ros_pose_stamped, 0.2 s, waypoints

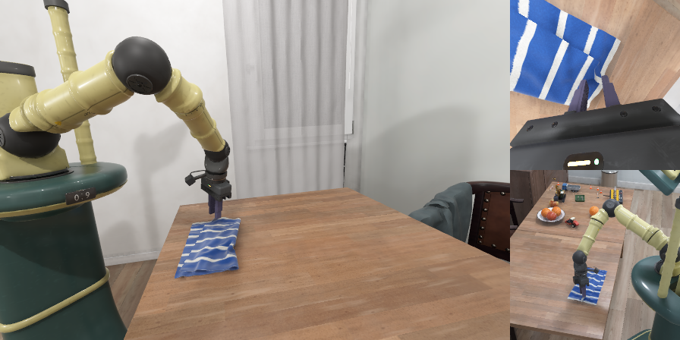R 303 366 45, -20 4 -98, -96 20 21, 26. Camera 847 -145 339, -57 80 -21, 82 57 -5
pose: {position: {x: 0.3026, y: 0.3658, z: 0.0446}, orientation: {x: 0.627, y: -0.772, z: -0.081, w: 0.065}}
gripper: {position: 0.0258}

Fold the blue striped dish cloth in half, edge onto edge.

pose: {position: {x: 0.3005, y: 0.3646, z: 0.0386}, orientation: {x: 0.629, y: -0.770, z: -0.080, w: 0.064}}
gripper: {position: 0.0288}
